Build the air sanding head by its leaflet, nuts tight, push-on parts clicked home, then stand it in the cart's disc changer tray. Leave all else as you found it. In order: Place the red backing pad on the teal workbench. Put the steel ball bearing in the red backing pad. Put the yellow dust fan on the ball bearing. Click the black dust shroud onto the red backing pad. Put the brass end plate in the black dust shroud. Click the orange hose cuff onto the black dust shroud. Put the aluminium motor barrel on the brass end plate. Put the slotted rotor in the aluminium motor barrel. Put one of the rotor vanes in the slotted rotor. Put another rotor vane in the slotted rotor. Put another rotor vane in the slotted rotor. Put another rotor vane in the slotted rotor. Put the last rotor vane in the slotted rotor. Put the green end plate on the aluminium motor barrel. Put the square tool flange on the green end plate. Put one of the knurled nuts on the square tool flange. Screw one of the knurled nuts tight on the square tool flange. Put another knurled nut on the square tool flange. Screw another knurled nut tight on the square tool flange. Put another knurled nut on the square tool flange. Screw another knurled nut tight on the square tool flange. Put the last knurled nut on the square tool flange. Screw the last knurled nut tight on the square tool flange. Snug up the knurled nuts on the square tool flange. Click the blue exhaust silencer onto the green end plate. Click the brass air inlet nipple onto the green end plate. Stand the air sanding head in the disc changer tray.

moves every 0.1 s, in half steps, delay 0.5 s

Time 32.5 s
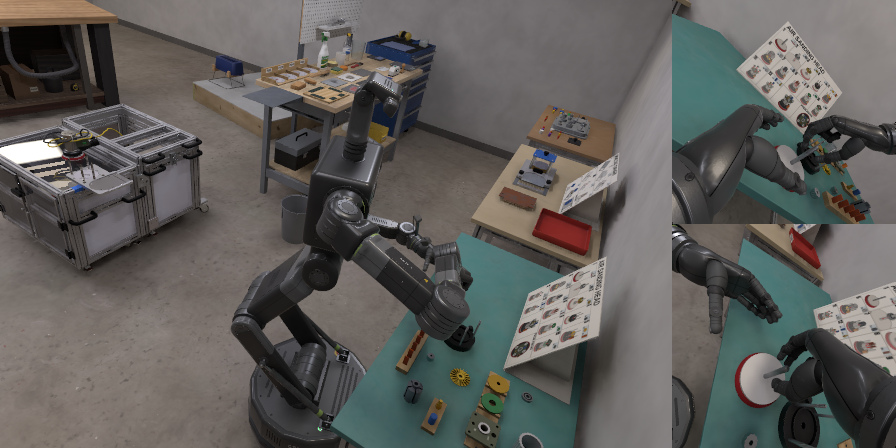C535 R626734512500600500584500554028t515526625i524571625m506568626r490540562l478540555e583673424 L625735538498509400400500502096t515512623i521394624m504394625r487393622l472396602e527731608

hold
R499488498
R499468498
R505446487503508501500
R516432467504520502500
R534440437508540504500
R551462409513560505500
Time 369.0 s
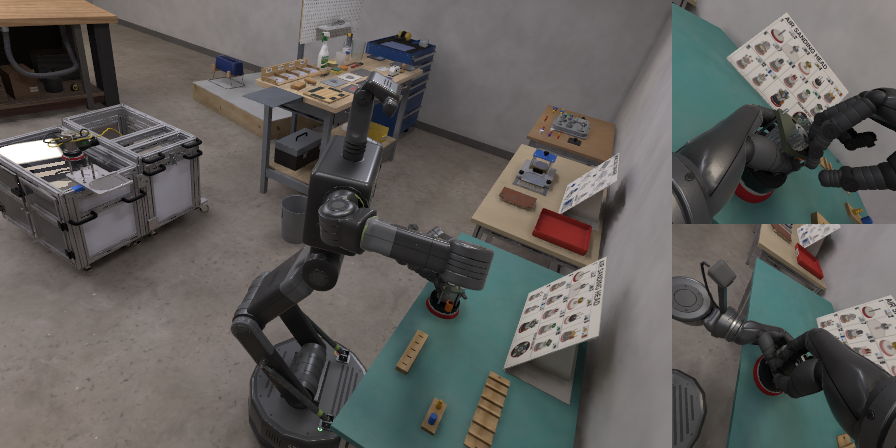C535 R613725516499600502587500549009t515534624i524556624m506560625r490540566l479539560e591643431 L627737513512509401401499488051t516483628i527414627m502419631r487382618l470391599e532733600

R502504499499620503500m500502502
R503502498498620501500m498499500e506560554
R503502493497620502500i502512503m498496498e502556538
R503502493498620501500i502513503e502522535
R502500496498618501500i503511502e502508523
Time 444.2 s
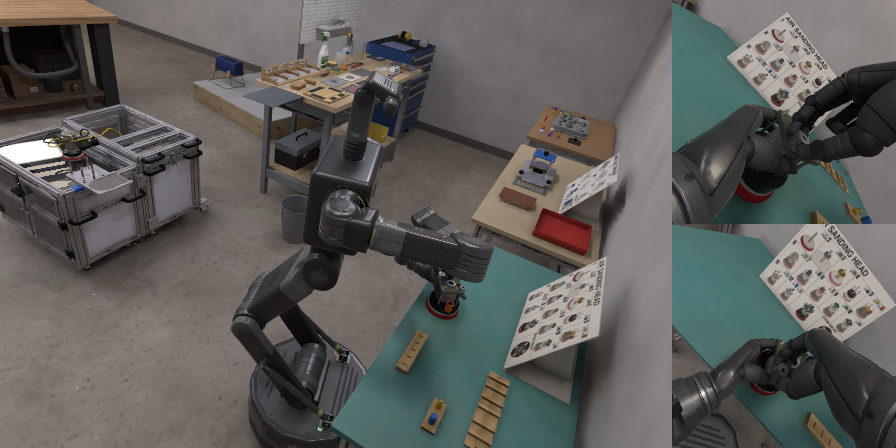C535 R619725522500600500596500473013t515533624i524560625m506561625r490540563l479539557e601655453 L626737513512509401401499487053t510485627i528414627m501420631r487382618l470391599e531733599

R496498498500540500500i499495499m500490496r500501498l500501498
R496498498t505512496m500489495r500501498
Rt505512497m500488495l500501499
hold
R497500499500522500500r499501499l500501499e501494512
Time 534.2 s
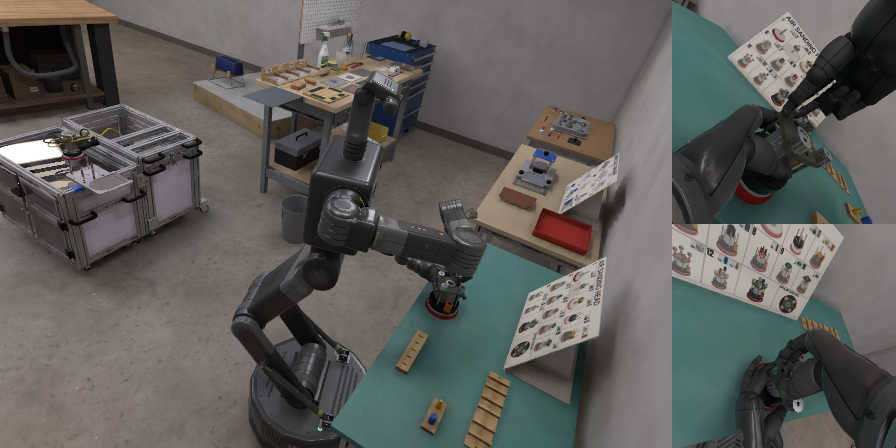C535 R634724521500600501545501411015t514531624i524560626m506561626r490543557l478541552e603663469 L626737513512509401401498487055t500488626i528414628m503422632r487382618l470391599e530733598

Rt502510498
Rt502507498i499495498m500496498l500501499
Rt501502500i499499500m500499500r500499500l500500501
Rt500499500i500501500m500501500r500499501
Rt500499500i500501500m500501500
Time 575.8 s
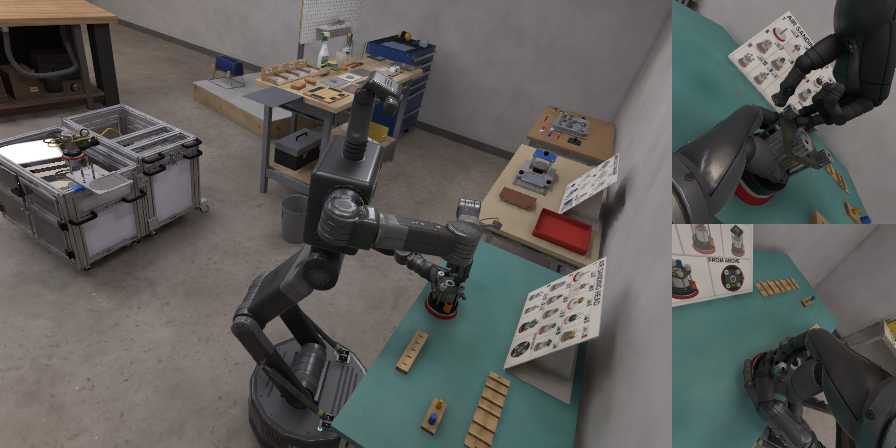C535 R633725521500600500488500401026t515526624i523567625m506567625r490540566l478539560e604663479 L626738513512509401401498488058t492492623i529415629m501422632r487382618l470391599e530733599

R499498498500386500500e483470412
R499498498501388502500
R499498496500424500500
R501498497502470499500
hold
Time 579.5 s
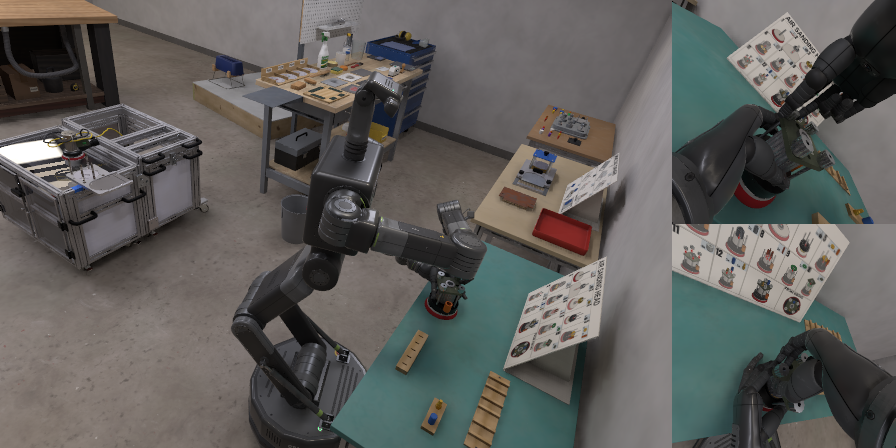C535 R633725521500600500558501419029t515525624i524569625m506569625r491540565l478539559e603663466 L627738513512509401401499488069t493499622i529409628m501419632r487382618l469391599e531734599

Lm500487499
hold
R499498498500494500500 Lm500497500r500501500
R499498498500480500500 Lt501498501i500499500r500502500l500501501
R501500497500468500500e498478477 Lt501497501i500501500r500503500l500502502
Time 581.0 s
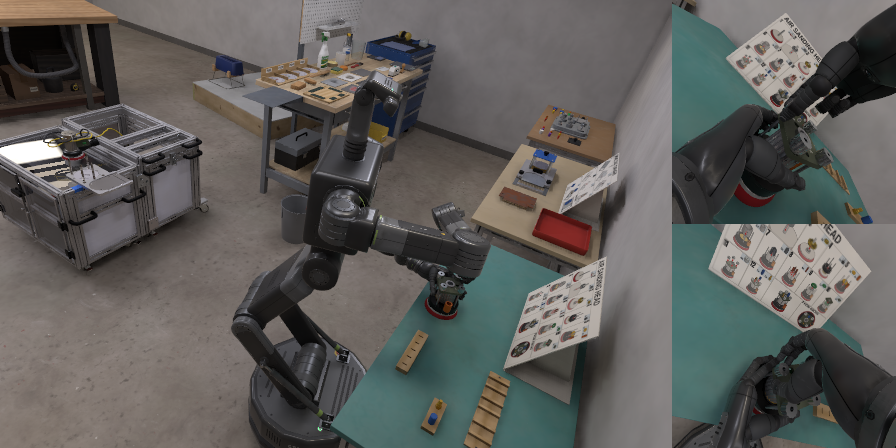C535 R633725521499600500579501438030t515524624i524569625m506570625r490540566l478539560e603658461 L626737513512509401401500488093t515507624i521398626m504399625r488398622l472399604e532733600

hold
L499498498500504500500
L496498501500514500500e537496543
L495498503500522500500
L496500508500522500500
L497498507500518500500
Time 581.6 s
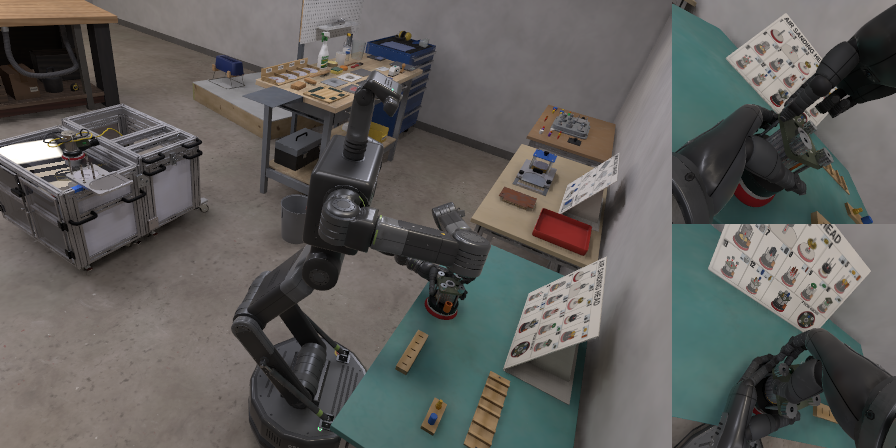C535 R633725521499600500578500438030t515524624i524569625m506570625r490540566l478539560e603658461 L626737513512509401401500488096t515512623i521396625m504394625r488394622l472396602e532733600

L498496501500512500500
hold
hold
hold
Lt503486502i501497499m500511500r499488496l497494496
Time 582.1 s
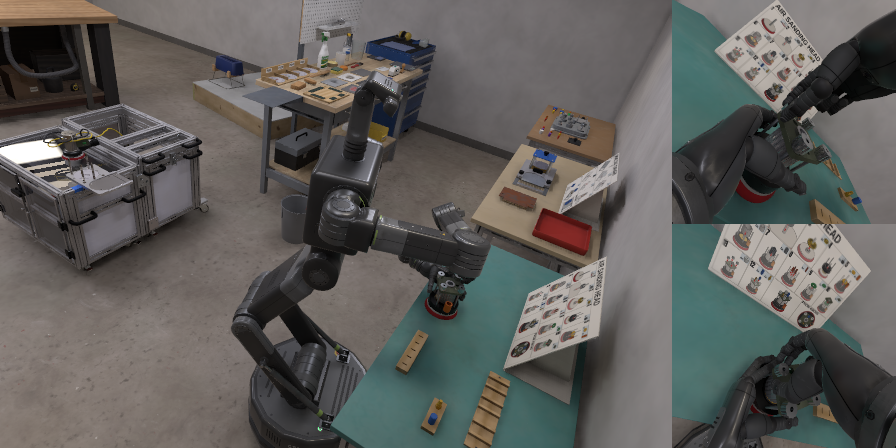C535 R633725521499600500578500438030t515524624i524569625m506570625r490540566l478539560e603658461 L625737514499509400400500501096t515512623i521396625m504394625r488393622l472396602e541731611

Lt504479503i501507502m500517501
L499500498t505464503i502517504m499516501
Lt503469501i502517504m498509503
Lt503472498i501517502m499508502
L499498498t503467495i501517502m500509502
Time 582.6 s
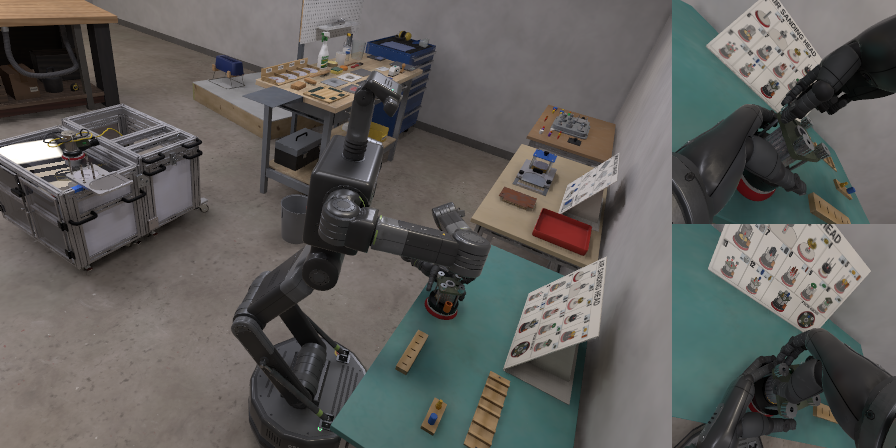C535 R633725521499600500578500438030t515524624i524569625m506570625r490540566l478539560e603658461 L625737514494509401400500506096t515512623i521396625m504394625r488393622l472396602e544731613

Lt502466494i502517501m500512500
Lt500468495i502517501m500512500
Lm500513500
L499498498501498497500t500466495i500513501
Lm500514500
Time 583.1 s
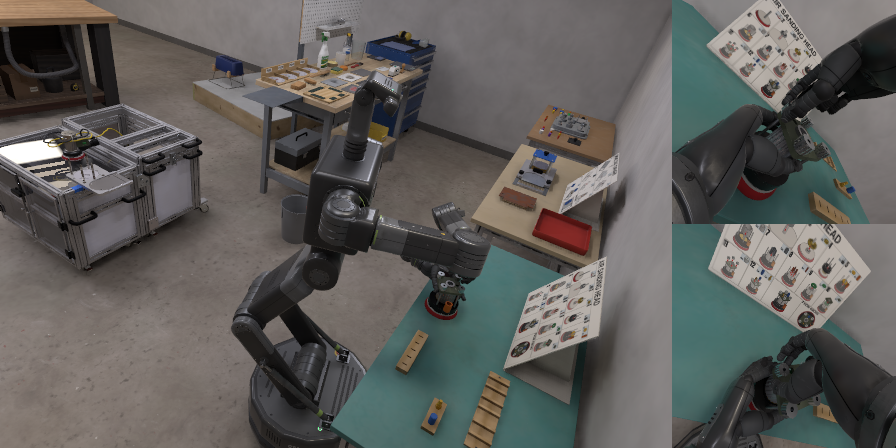C535 R633725521499600500578500438030t515524624i524569625m506570625r490540566l478539560e603658461 L625737514494509401400500506059t519485627i524408628m503412628r487382618l470392600e543731613

hold
R498498497502492499500
R500500493502454499500 Lm501516498
R500500490500420500500
R499498491500436500500
R498496497502474499500
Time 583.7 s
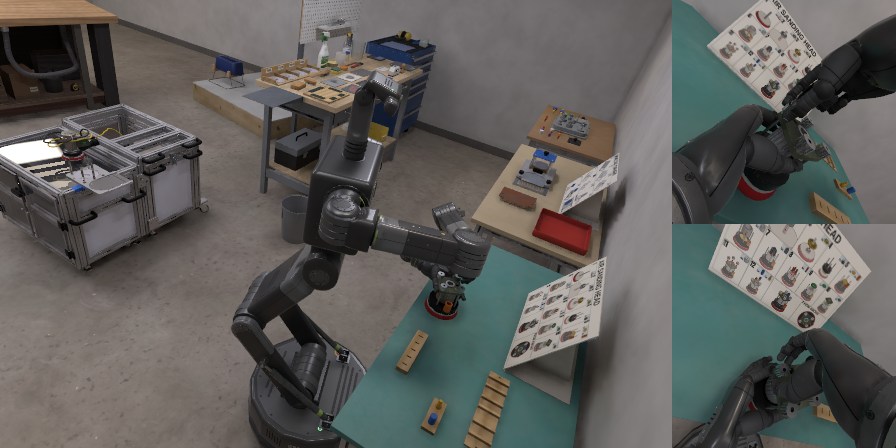C535 R633725521499600500578500438030t515524624i524569625m506570625r490540566l478539560e603658461 L625737515494508401400500506058t520485628i526410628m502413630r487382618l469391600e543731613

hold
R500498500500500500500
hold
Rt500503500i500498500m500498500
Rt500508500i500492500m500492500
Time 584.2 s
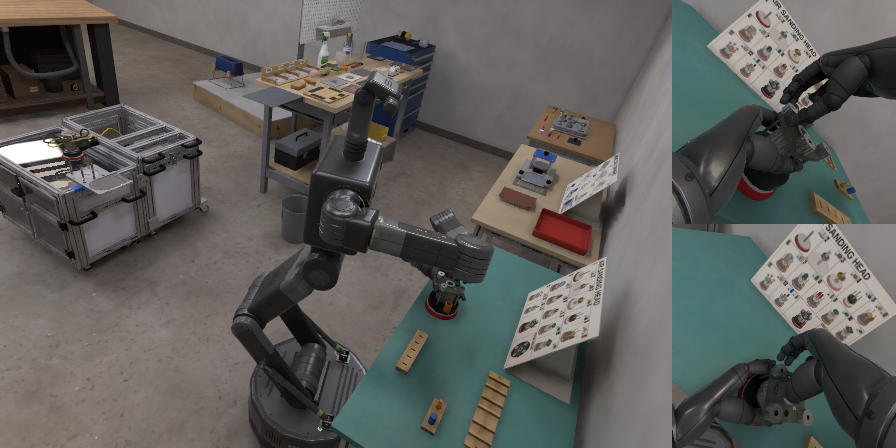C535 R633725520500600500597500474030t515524624i524569625m506570625r490540566l478539560e601654451 L625737515494509401400500506058t520485628i526410628m502413631r487382618l469391599e543731613

Rt500507500i500493500m500494500
Rt501510498i500496499m500496499r500501499l501500499
Rt500501500i500498500m500499500r500501500l501500500
Rt500505500i500495500m500496500
Ri500496500
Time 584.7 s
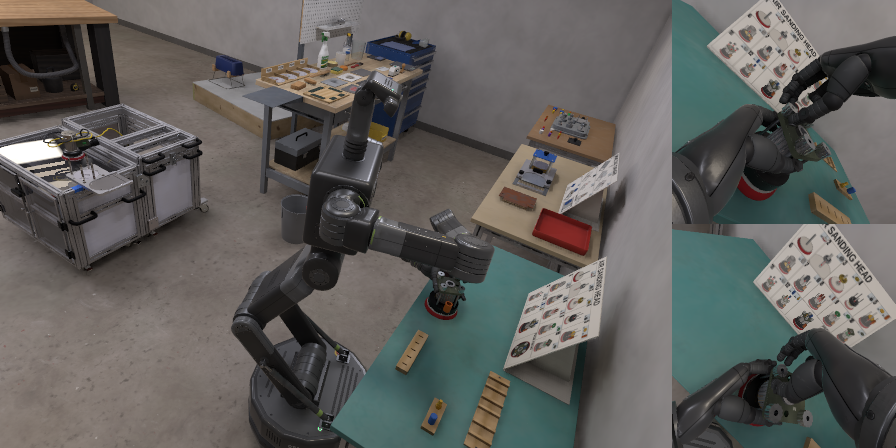C535 R633725520500600500597500475028t515526624i524568625m506568625r490540566l478539560e600653451 L625737515494508401400500506058t520485628i526410628m503413631r487382618l469391599e543731613

Rt500507500i500495500m500495500
Rt501515496i499492498m500494498r500500499l501500499
Rt503529489i497485495m499487494r500500497l501501497
Rt500511497i499495498m500496498r500501500l501500500
R498502497500504500500t501519494i498490497m500492497r500500499l501500499
R498502497500528500500t502527490i498486495m500489495r500500497l501501498
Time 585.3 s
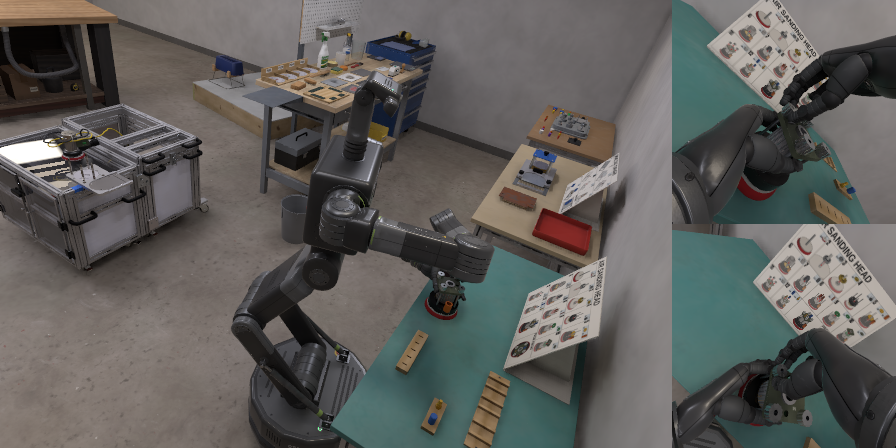C535 R633725520500600500597500475018t515529625i524562626m506562626r490540566l478539560e600653451 L625737515494508401400500506058t519485628i526410628m503413631r487382618l469391599e543731613

R499502498500550500500r500500497
R499502498500540500500t503526491i497487496r500500497l501501498
Ri497488496r500500497l501501498
Rt505525492l501501498
Rr500500497l501501498
R498500497498506501500t505524492i497489496r500500497l500501498
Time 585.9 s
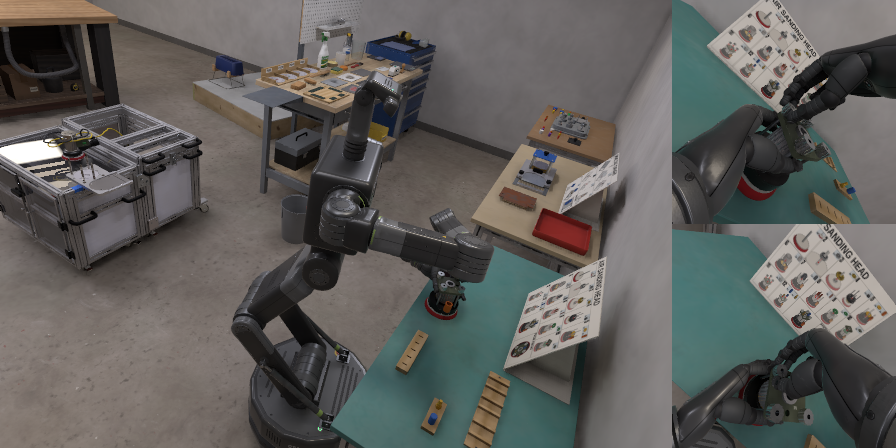C535 R633725520500600501594500467017t515530625i525561626m506561626r490540564l478539558e601654452 L625737514494508400400500506058t519485628i526410628m503413631r487382618l469391599e543731613

R498502497498530501500m499489496l500501498
R498502497500550500500t505523493r499501498l500501498
R498502497500540500500i498490497
Rl501500499
Rr500502499
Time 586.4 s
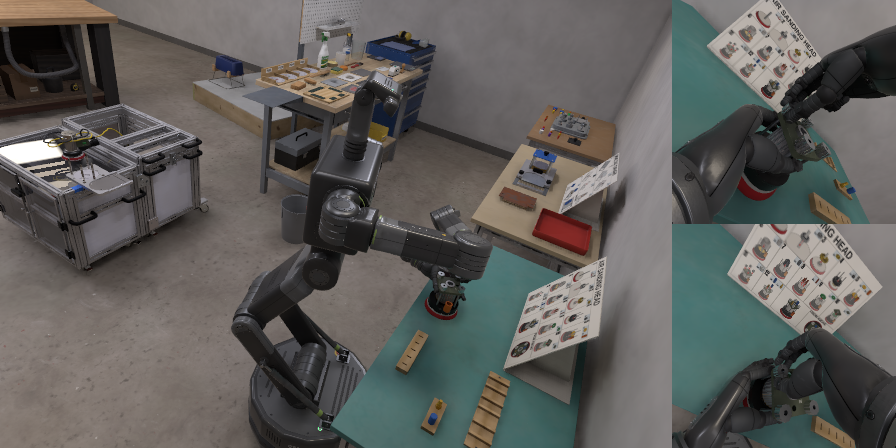C535 R633725521500600501587500451016t512530625i525560626m506562626r491540560l478541554e602656456 L625737515494508400400500506058t519485628i526410628m503413631r487382618l469391599e543731613

Rt507522494m500489496
R498500497501506502500t507520494i497492497m500490496
R498500497501530502500t507519495e501528519
R498500497500552500500t506506499i499498499m500497499r499499510l502497508e500548532
R496500498500540500500t507511498i498495499m500495498r499499509l502497507
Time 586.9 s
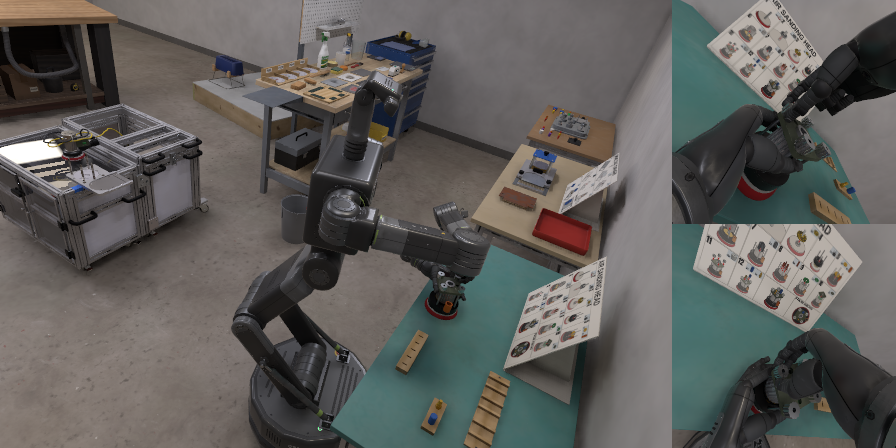C535 R633725521501600500572500430016t509530625i525559626m506563626r490541557l477542552e603658462 L625737515494508401400500506058t519485628i526410628m503413631r487382618l469391599e543731612

Rt508516496i498493498m500492497r499500504l502499503
Rt508519495i497491497m500490496r500500497l501501498
Rt508518495m500491496r500500497
R498500497498506501500r500500497l501501498
R498500497501530502500i498491497r500500497l501501498
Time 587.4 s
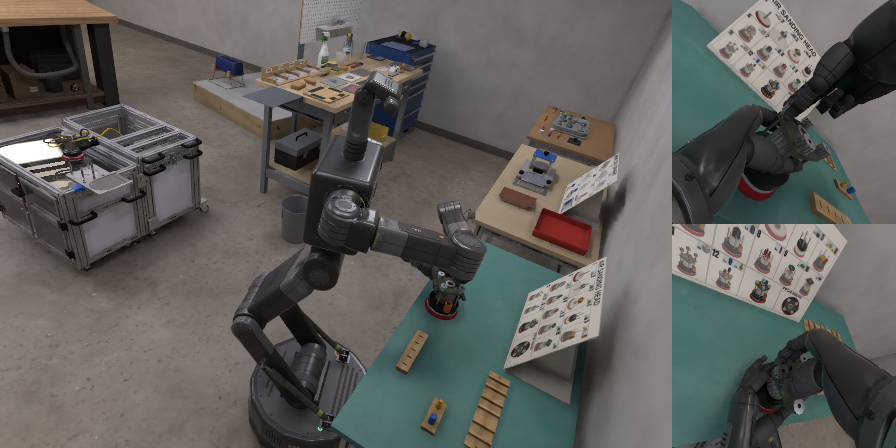C535 R634725520501600500554500416016t508530625i525560626m506563626r490541561l478540556e603663465 L625737514494508401400500506058t519485628i526410628m503413631r487382618l469391599e543731613

R498500497501552502500e502510530
R496500498500540500500t509519495i498491497r500501497l500501498
R496498498m499490496l500501498
R496498498500504500500t510519495
Rr499501499l501500498
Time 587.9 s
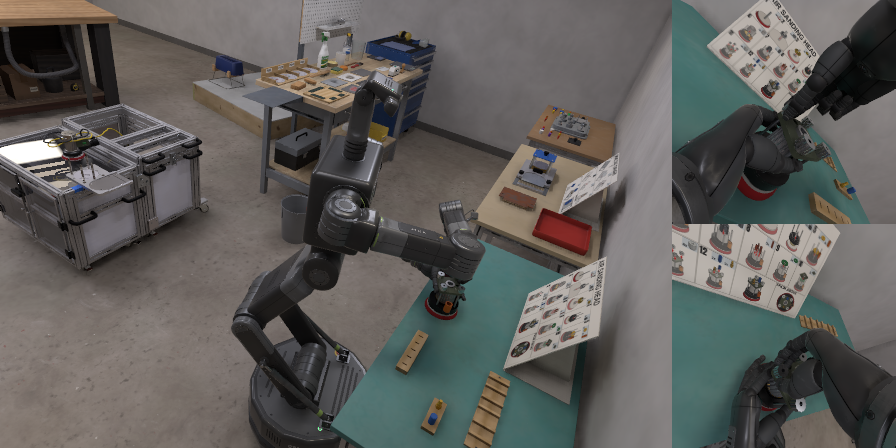C535 R634725520500600500548500412016t508530625i525560626m507563626r490541560l478541555e603665467 L625737514494508401400500506058t519485628i526410628m503413631r487382618l469391599e543731613

Rt509518495i497491497l501500499
Rt509513497i498495498m499494498r499500502l501499501
Rt508502499i498503499m500501499r500499505l502498505
Rt508495500i499507499m500505499r500499508
Ri499507499r500500507l502498506
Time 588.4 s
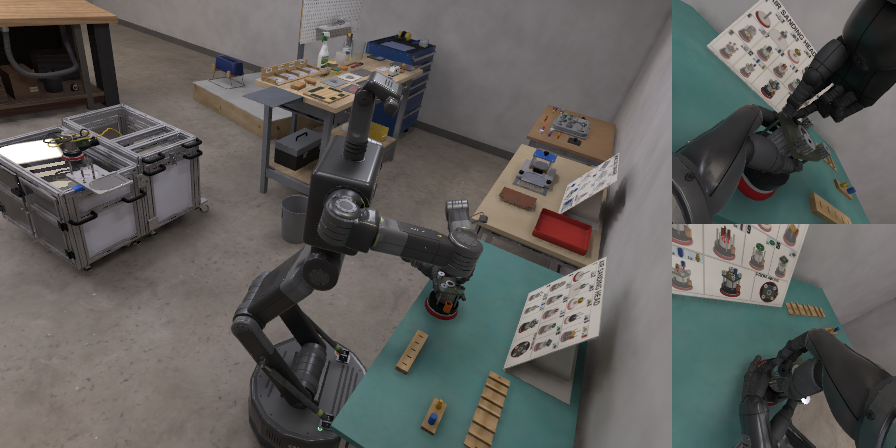C535 R633725520501600500527500404015t507531624i525560626m507563626r491541557l477542552e603666471 L625737514494508401400500506058t519485628i526410628m503413631r487382618l469391599e543731613

Rt504496500i500505500m500504500r500500505
R501498497
Rt500499500
R499498498500492500500
R499496498500454500500
R499494498500412500500
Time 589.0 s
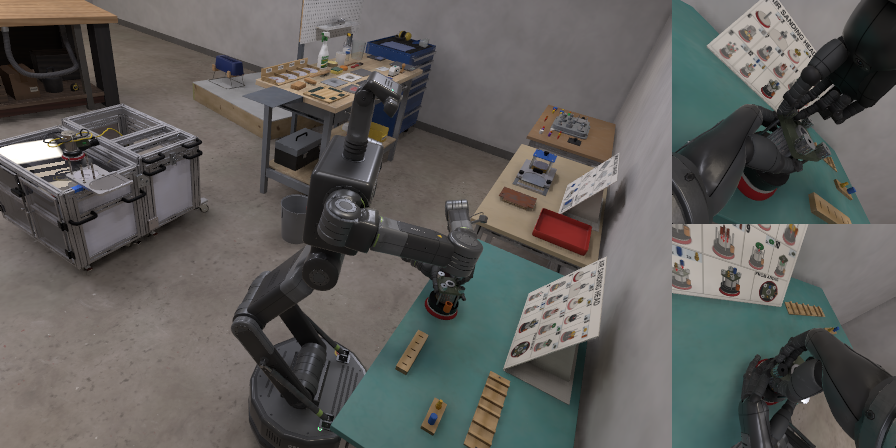C535 R633725520500600500527500404025t515527624i524567625m506567625r490540564l478539559e603666471 L625737514494508401400500506058t519485628i526410628m503413631r487382618l469391599e543731613

R498494497500390500500
R498496497500386500500
R498498497501386502500
R499498498501394502500
R499496498502432499500
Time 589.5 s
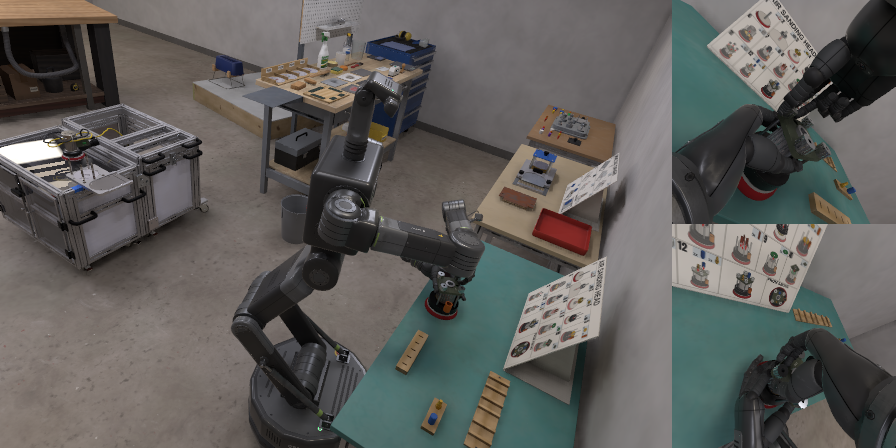C535 R633725520500600500547500412028t515525624i524568625m506568625r490540566l478539560e603664469 L625737514494508401400500506058t519485628i526410628m503413631r487382618l469391599e543731613

hold
hold
hold
R499498498500500500500t500503500i500498500m500498500
Rt500508500i500492500m500492500
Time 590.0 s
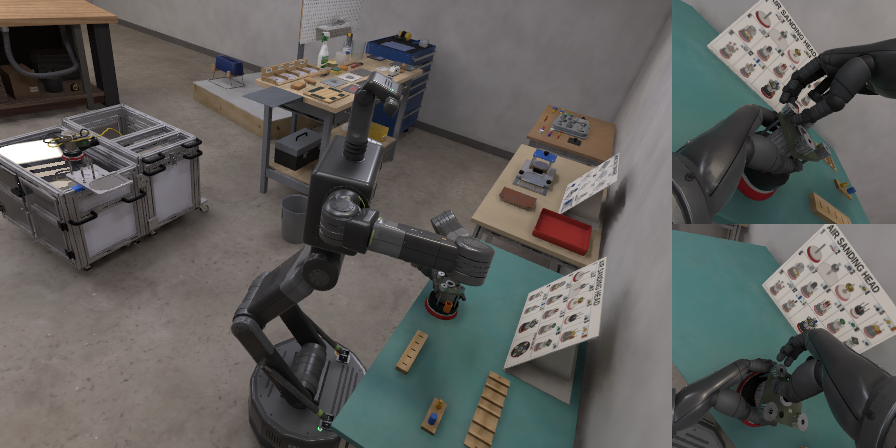C535 R633724520499600499600501492028t515525624i524568625m506568625r490540566l478539560e600653448 L625737514494508401400500506058t519485628i526410628m503413631r487382618l469391599e543731613

Rt500504500i500496500m500497500
Rt501510498i499495499m500496499r500500499l501501499
Rt500502500i500497500m500498500r499500500l501500500
Rt500505500i500495500m500496501
hold
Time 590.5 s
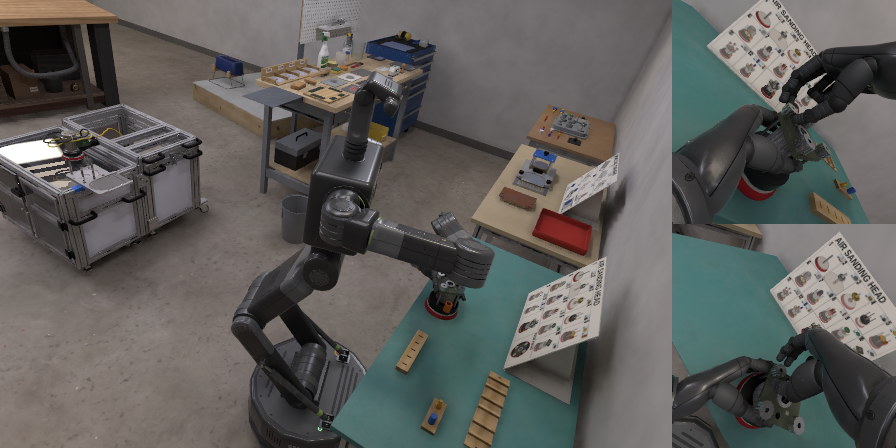C535 R633724520500600500600500496025t515527624i524567625m506567625r490540566l478539560e599653445 L625737514494508401400500506058t519485628i526410628m503413631r487382618l469391599e543731613

Rt500507500i499494500m500496500
Rt501519494i498490497m500492496r500500499l501500498
Rt500507499i499495499m500496499r501500500l501500500
Rt501516496i498491497m499493497r500500499l501500499
R499502498500504500500t502525492i497486496m499488495r500500497l501501498
R499502498500528500500t500510497i499494498m500496498r499500500l501500500
R499502498500550500500t501517495i498491497m500493497r500501499l501500499
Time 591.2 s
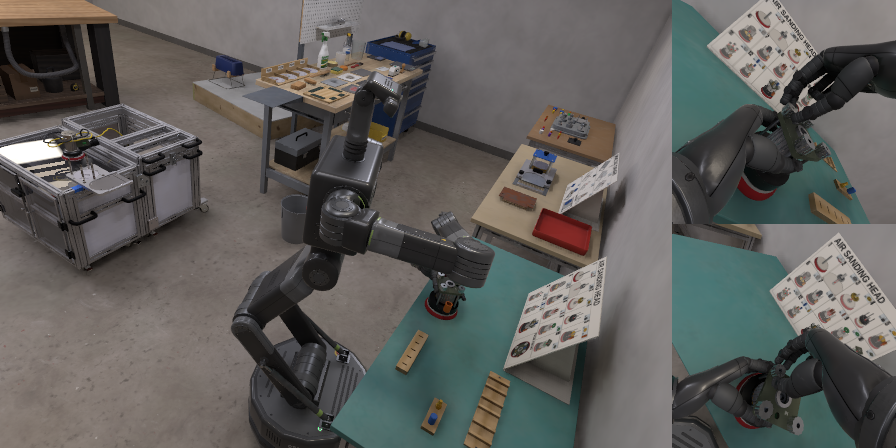C535 R633724520500600500600500496017t515530626i525562626m507561626r490540565l478539559e599652445 L625737514494508401400500506058t519485628i526410628m503413631r487382618l469391599e543731613

R499502498500540500500t503522493i498488496m500490496r500500497l501501498
R499500498500518500500r500500497
Rt505523493r500500497l501501498
Rr500500497l501501498
R499500498501506502500t505522494l501501498
R499500498501530502500i497490497r500500497l500501498
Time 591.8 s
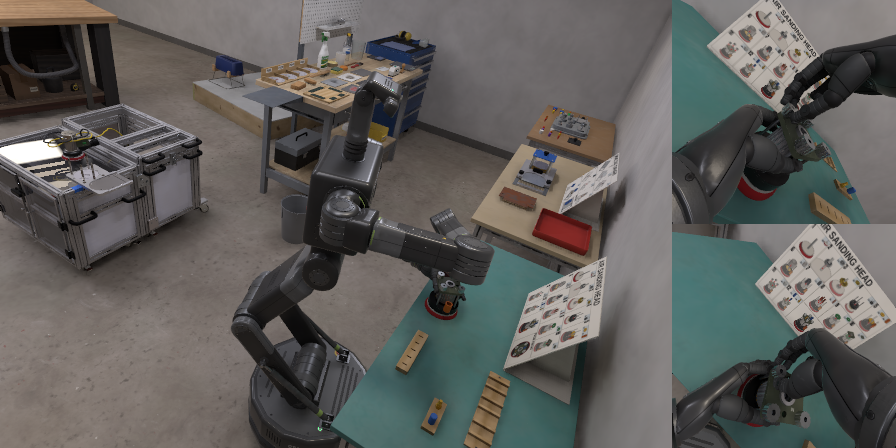C535 R633724520500600500597500474017t512529625i524560626m506562626r490540564l478539558e600654450 L625737514494508401400500506058t519485628i526410628m503413631r487382618l469391599e543731613

R499500498500550500500t505521494r499501497l500501498
R498500497500540500500t506520494i497491497m499490496l500501498
Rt507518495i498492497l501501498
Rt508517496i498493498m499490497r500501499
Rt508516497i498493498m499491497l501500499
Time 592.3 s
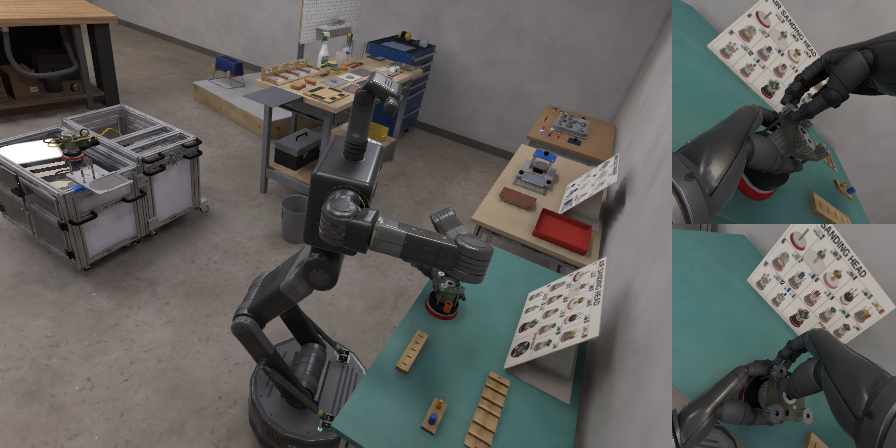C535 R633724520500600501594501467016t511530625i525560626m507562626r491540560l478541554e601655452 L625737514494508401400500506058t519485628i526410628m503413631r487382618l469391599e543731613

R498500497498506501500r500502499
R498502497498530501500t508515497i497494498
R498502497500550500500t507513497
R498502497500540500500t508512497i498495498m499492497r499501501l501499500
Rt509510498r499500502l502499501
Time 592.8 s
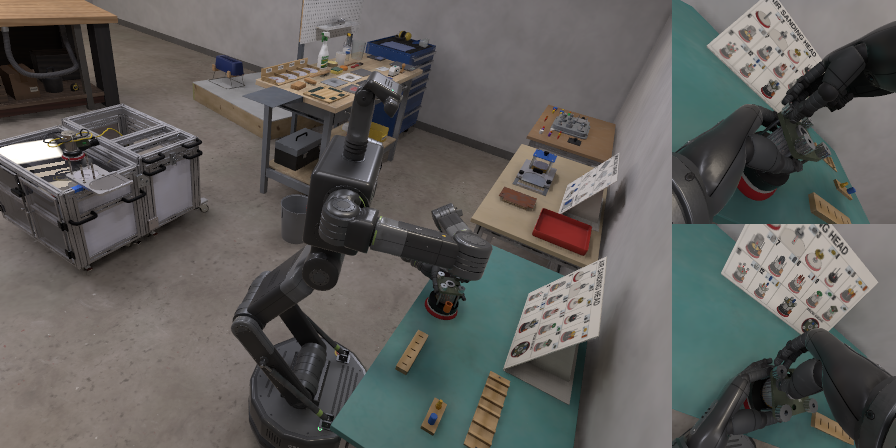C535 R633724520500600501585500447016t508530625i525559626m507563627r490541557l477542552e602657457 L625737514494508401400500506058t519485628i526410628m503413631r487382618l469391599e543731613

R496500498500504500500m500493498r499500503l502498502
Rt509513497i498494498m500492497
Rt509516497i498492498m500491497r499501500l501500500
R499500498500506500500t508516496r500501498l500501498
R500500500500530500500t508517496m499491496
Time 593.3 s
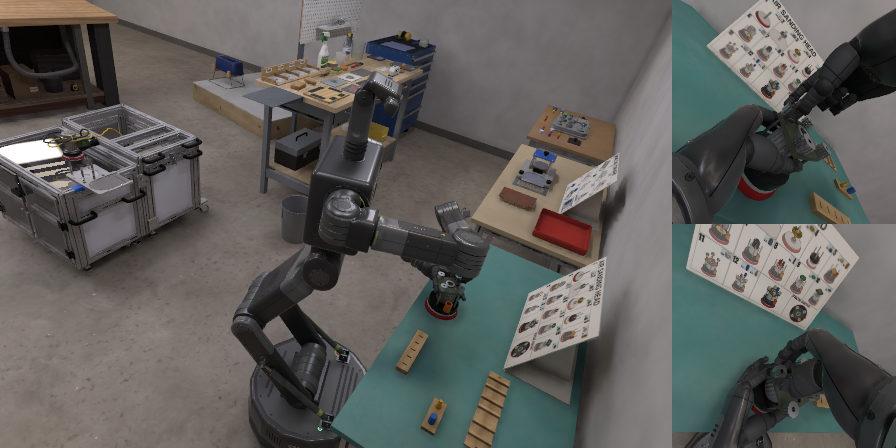C535 R633724520500600500568500427016t506531625i525560626m506562627r491542556l477542552e603659462 L625737514494508401400500506058t519485628i526410628m503413631r487382618l469391599e543731613

R500500500500550500500t508515496
R497500499500540500500t509514497i498494498m499492497r499501499
Rt510512498m499492497r499501500
Rl502500500
Rt510511498i498495498r500500501l502499501
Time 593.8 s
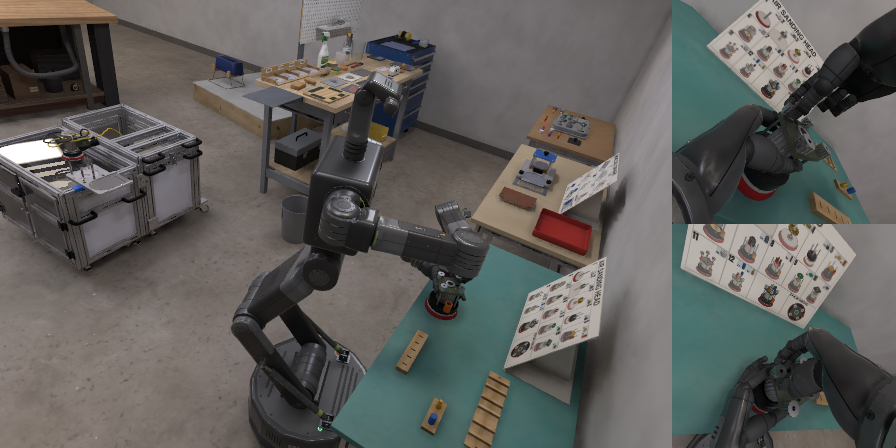C535 R633724520500600500565500424016t508530625i525560626m507562627r490542557l477541552e603659463 L625737514494508401400500506058t519485628i526410628m503413631r487382618l469391599e543731613

R499498498500506500500e498510501
R499498498500530500500r500500501
R499498498502552499500t509513498i497493498e501512529
R500498500502540499500t509513497m500492497r499501500
R500498500500516500500t509513497r499501499l501501499
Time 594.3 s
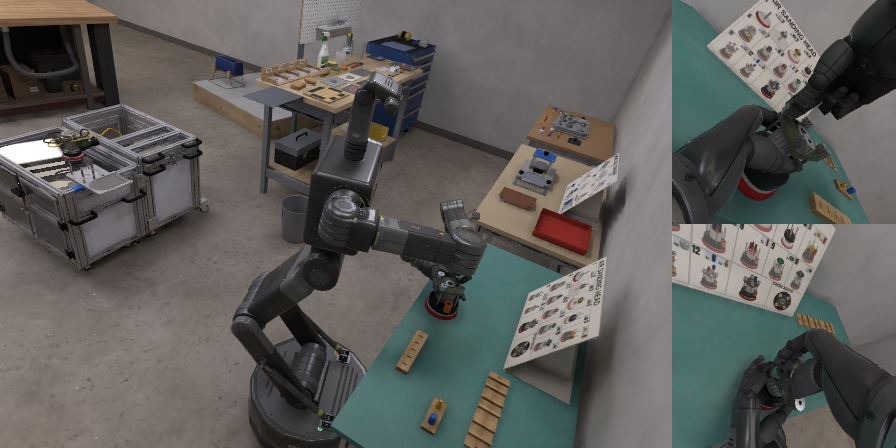C535 R633724520500600500547500412015t506531624i526560626m506562627r490542557l477542552e603662468 L625737514495508401400500506058t519485628i526410628m503413631r487382618l469391599e543731613

hold
Rt510512498m500493497
Rt510511498
Rt510507499i499497499m500496498r500499502l501499501
Rt509499500i499503499m499502499r500499505l501499504
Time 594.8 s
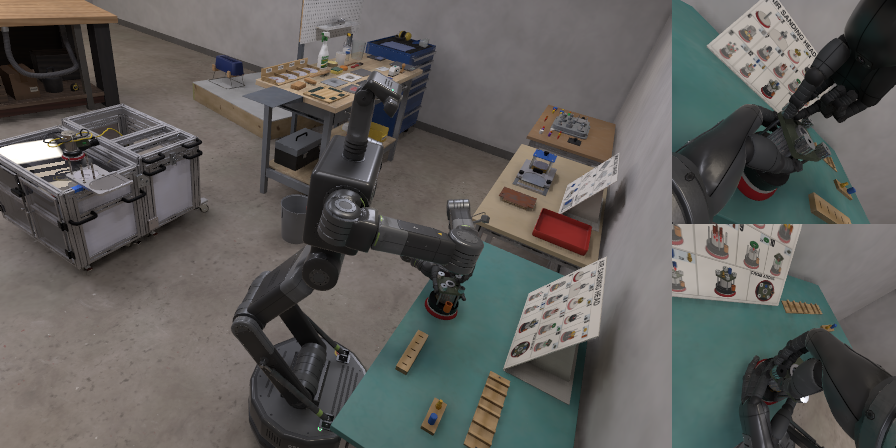C535 R633724520500600500522500402014t505532624i525560626m506562627r490542558l477541553e603664472 L625737514494508401400500506058t519485628i526410628m503413631r487382618l469391599e543731613

Rt509494500i499507499m499506499r500498508l502497506
Rm500506499l502499506
Rr500499505
Rt501498500m500502500r500500502
Rl501500500
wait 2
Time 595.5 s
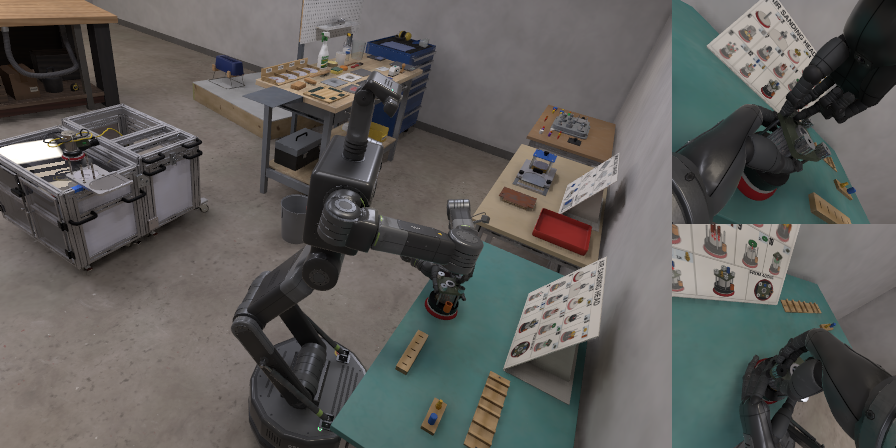C535 R633724520500600500522500402022t513528624i524565625m506565626r490541563l478539557e603665472 L625737514494508401400500506058t519485628i526410628m503413631r487382618l469391599e543731613

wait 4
R498478497t500498500i500502500m500502500e503478501
R498456497500496500500e504458495
R498442494500482500500i500502500e502450482
R498442487500466500500
R498462477500446500500e495448447
R498490472500430500500e489432439
R496504469501424502500e484440431
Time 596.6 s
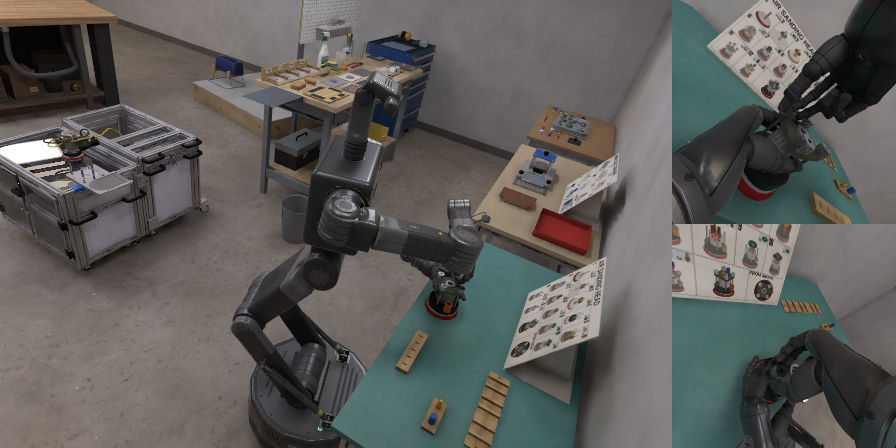C535 R633723520500600500522500402029t515525624i524568625m506569625r490540566l478539560e604663472 L625737514494508401400500506058t519485628i526410628m503413631r487382618l469391599e543731613

R496506469501424502500
R496510466500422500500
R498512465500424500500
R496514469500428500500
R496516473502436499500
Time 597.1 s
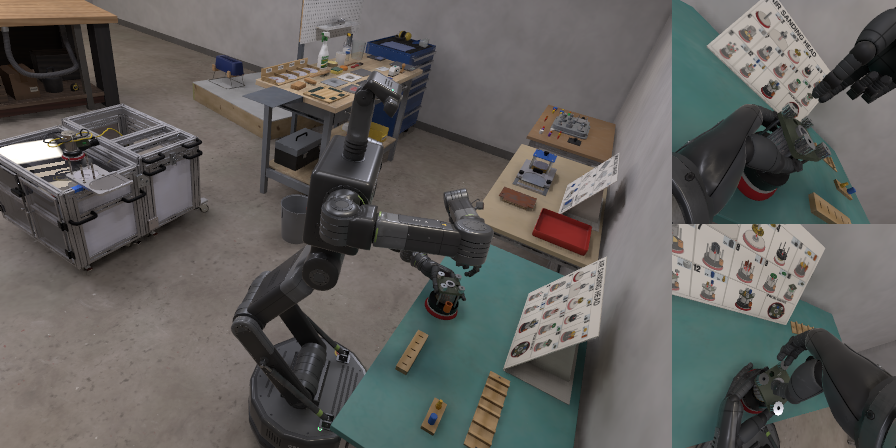C535 R633713516500600500557500418032t515524624i524570625m506570625r490540566l478539560e603648462 L625737514495508401400500506058t519485628i526410628m503413631r487382618l469391599e543731613

R499526481502456499500
R499534488500476500500
R498534494 L499498498
R499528496
hold
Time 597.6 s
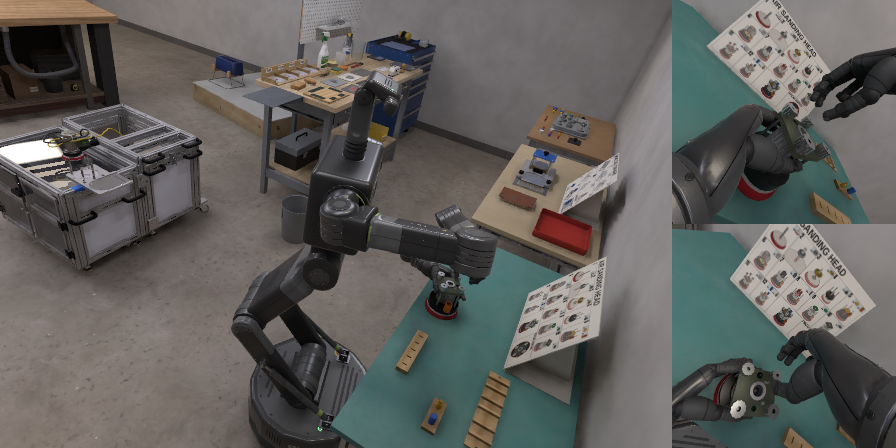C535 R632716508500600500596500473032t515524624i524570625m506570625r490540566l478539560e596642441 L625737514495508401400500505058t519485628i526410628m503413631r487382618l469391599e543731612

R499504498
hold
hold
hold
hold
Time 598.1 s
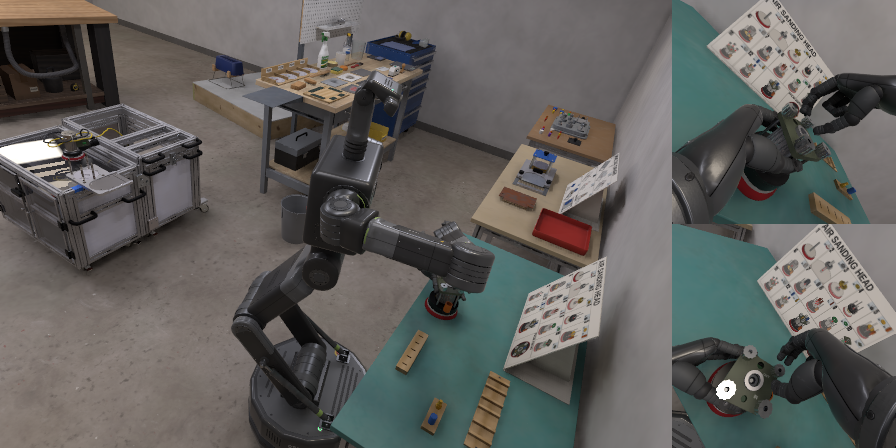C535 R632724505500600500600500495032t515524624i524570625m506570625r490540566l478539560e593647434 L625737514495508401400500505058t519485628i526410628m503413631r487382618l469391599e543731613

hold
R499498503t500506500i500494500m500494500
Rt500511500i500489500m500489500
Rt500509500m500491500
R500498500t501510498i499495499m500495498r500500499l501500499
Rt500503499i500497499m500497499r499500500l501500500
Rt500506499i500495499m500495499
Ri500495500r500500501
hold
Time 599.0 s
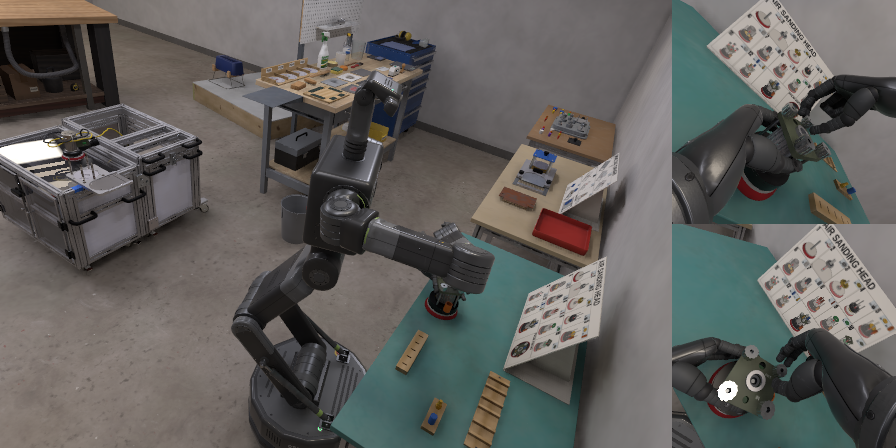C535 R632724506500600500600500495021t515529624i524565626m506565626r490540566l478539560e593647434 L625737514495508400400500505058t519485628i526410628m503413631r487382618l469391599e543731612

R497500499500506500500t502517495i498492497m500492496r500500499l501500499
R497500499500542500500t501507499i499496499m500497499r499500500l501500500
R500500500501584502500t502518495i498490497m499491496r500500498l501501499
R501500502500604500500t503528490i497485495m499486494r500500497l501501497
R498500501500600500500t504532487i497483493m499484492
R498500501500564500500t502506499i499497499m500497499r500500502l501500501
Rt503516496i498492498m500493497r500500501l501500501
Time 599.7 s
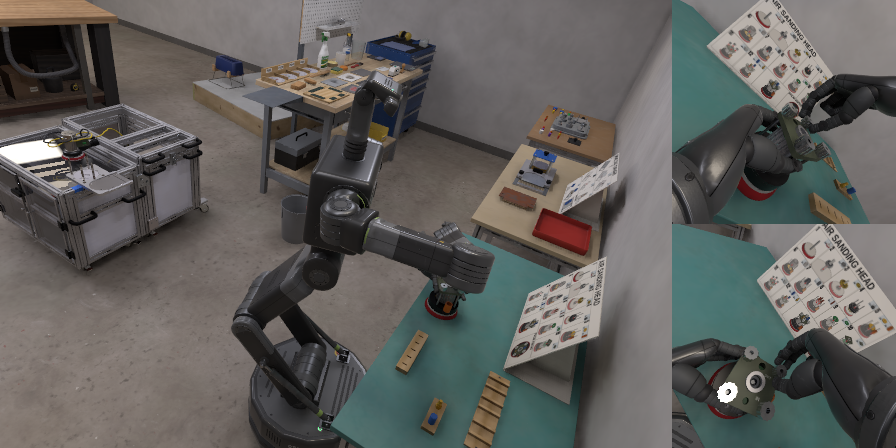C535 R632724506500600500600500493017t514529625i525561626m506562626r490540566l478539560e593647434 L625737514495508400400500505058t519485628i526410628m503413631r487382618l469391599e543731612

Rt505524492i497488496m500488495r500501498l501500499
R497500499500500500500t505528490i497486495m499486494r500500497
Rt505526491i497487495m499487494r500500497l501501498
R498500501500506500500t505525492m499488495r500500497l501501498
R498500501500544500500t505524492i497488496l501501498e509504530
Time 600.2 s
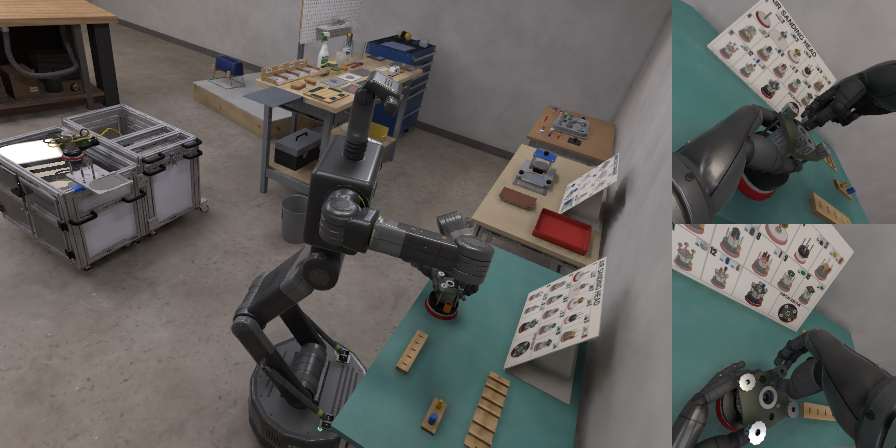C535 R633724506500600501568500427016t512530625i525559626m506562626r490540564l478539557e600654450 L625737514495508400400500505058t519485628i526410628m503413631r487382618l469391599e543731612

R498500501500582500500r500500497l501501498e515484560
R498500501500602500500l500501498e515466575
R498500501500600500500t505523492r499501497l500501498e511504558
R498500501500566500500l500501498
hold
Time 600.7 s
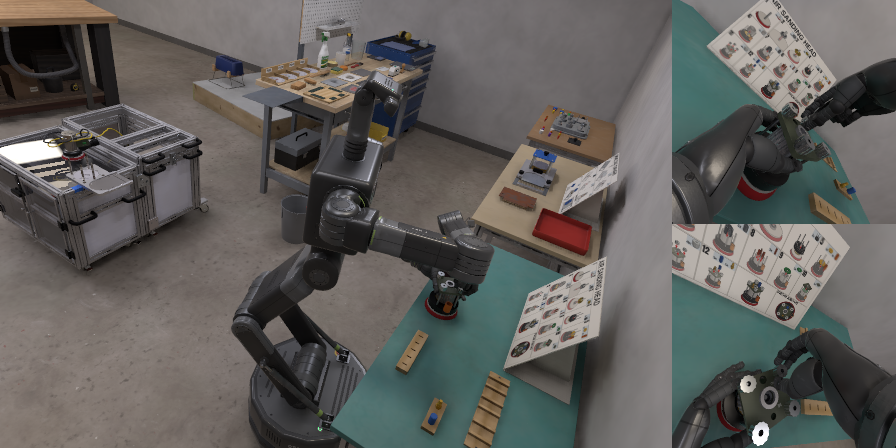C535 R633724506500600500566500425016t512530625i525560626m506562626r491540561l478540555e601654451 L625737514495508400400500505058t519485628i526410628m503413631r487382618l469391599e543731612

Rr500501499
Rl501500499
R500500500500508500500r500502499
R500500500500544500500e499540506
R500500500502582499500
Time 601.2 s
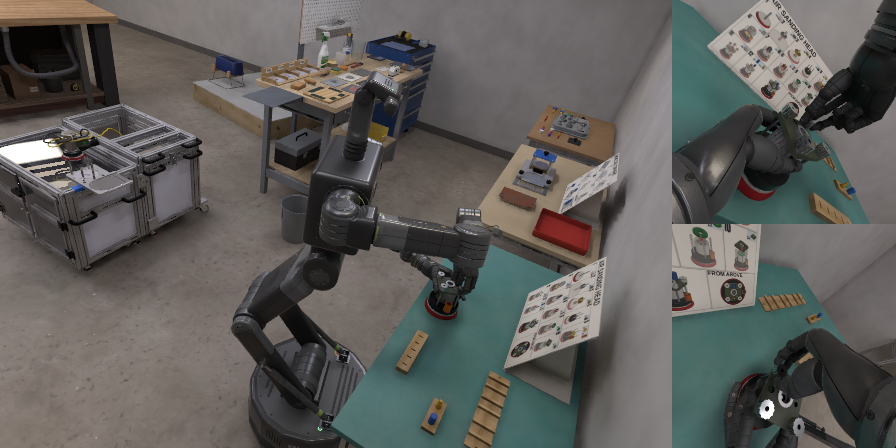C535 R633724506500600500497500400016t512531625i526560626m506562626r490541557l477542552e603654464 L625737514495508400400500505058t519485628i526410628m503413631r487382618l469391599e543731613

R502500499503604501500e501530519
R502500499500602500500
R500500500500566500500r499501500
hold
R500500500502504499500t505523492i496487495
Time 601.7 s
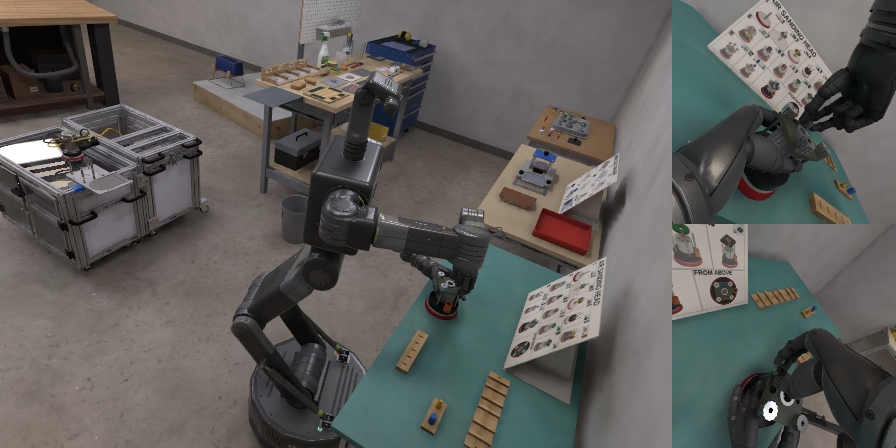C535 R633724506501600500483500401016t512531625i526560626m506563626r491542556l477542551e603657465 L625737514495508400400500505058t519485628i526410628m503413631r487382618l469391599e543731613

hold
R500498500502508499500
R501498497502544499500t504524492i496486495m500487494
R501498497500584500500t504525491i496485495m500486494e497510482
R501498497500602500500e496490469
